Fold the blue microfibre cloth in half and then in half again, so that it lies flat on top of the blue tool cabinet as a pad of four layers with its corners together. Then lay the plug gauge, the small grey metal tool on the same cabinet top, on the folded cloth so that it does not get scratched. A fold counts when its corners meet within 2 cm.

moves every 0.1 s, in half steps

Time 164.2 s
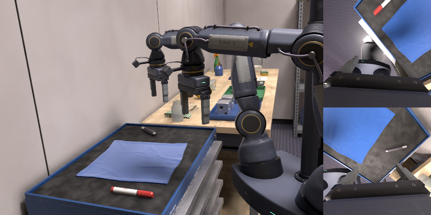C516 R493577561500600500460500592110e571520557 L520572471500600500460500591110e589521435

R504498498500500500485 L502498498500500500485
R513510489500488500500 L492514497500488500500
R528530474500470500466 L476538496500470500466
R539544463500456500500 L462556495500456500500
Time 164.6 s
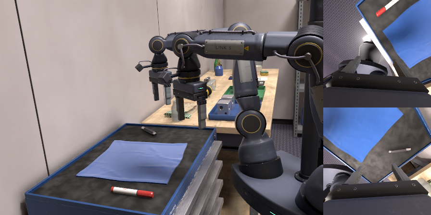C516 R496582557500600500446500584079e574520557 L516577470500600500446500584090e587522436

R547552456500448500471 L453566493500448502460
R549554454500444502500 L451568494500446502474
R551558452500442502480 L449572492500442500473
R549562454500446500500 L449574492500446500500
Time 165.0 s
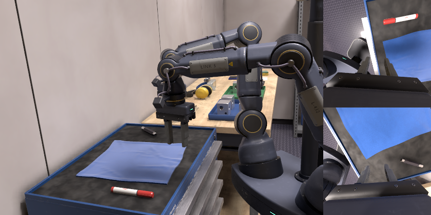C516 R506595547500600500416500555042e582519557 L504593469501600500416501555042e578526440

R545566457500450500497 L451576494502452502497
R539568463500462500500 L462578495500462502500
R530566474500476500500 L474572496500476502500
R521560482498486500500 L484562497500486502500
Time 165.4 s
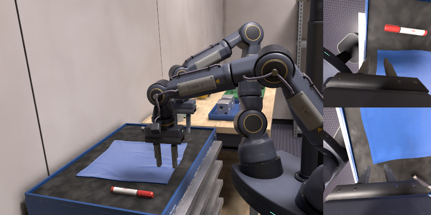C516 R514610540500600500405500532040e584520557 L496610468500600500405500532040e569532444

R515550487498492500500 L490550497500492502500
R509530491 L494530498500496500500
R506510496 L500512498
R504500498500500500500
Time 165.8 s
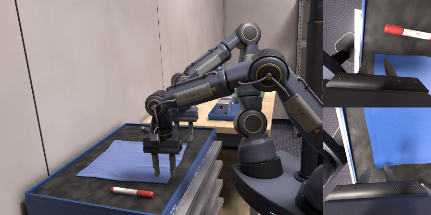C516 R515616539500600500404500530040e582520558 L495616468500600500404501529040e566534445

hold
hold
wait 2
L504496498
R504496498
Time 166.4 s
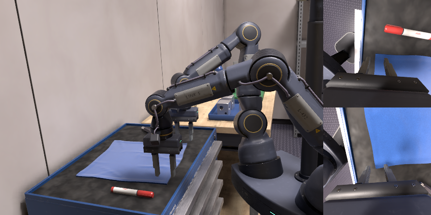C516 R515616539500600500404500529040e582520558 L495615468500600500404500529040e566534445

hold
hold
hold
R502502500 L504502500
R502506500 L504506500
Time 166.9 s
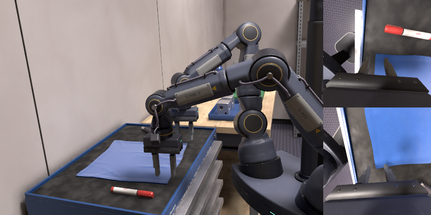C516 R515616539500600500404500529040e582520558 L495616467500600500404500530040e566534445

R504510500 L504510502
R504510500 L502510502
R504510500 L502510500
R502510500 L504510498
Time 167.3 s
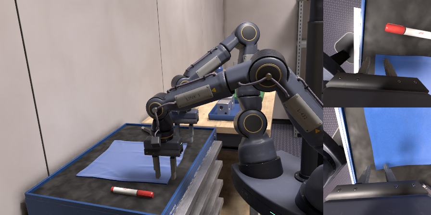C516 R515618539500600500404500529040e580520558 L495618468500600500404500530040e566534445

R502510498 L504510498
R502508498 L502508500
R502508500 L502510500
R502510500 L502510498
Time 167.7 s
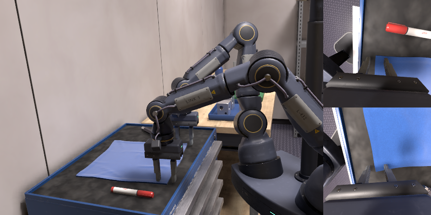C516 R515621539500600500404500529040e579520558 L495621468500600500404500530040e565535445

R504510498 L502510498
R502498500 L502498500
R502496500
hold
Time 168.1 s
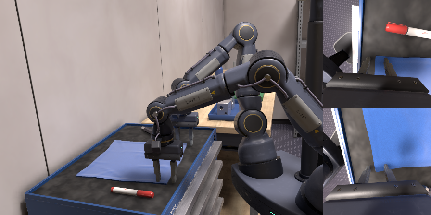C516 R515621539500600500404500529040e578520558 L495621468500600500404500530040e565535445

L504500498
hold
hold
R504502498
R504502498500500500460 L504502498500500500460
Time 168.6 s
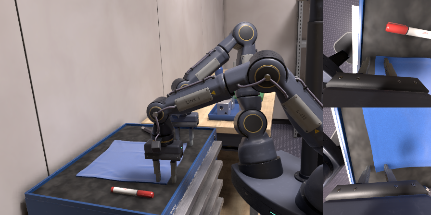C516 R515621539500600500404500530040e578520558 L495621468500600500404500530040e565535445

R504502498 L504504498
hold
hold
hold
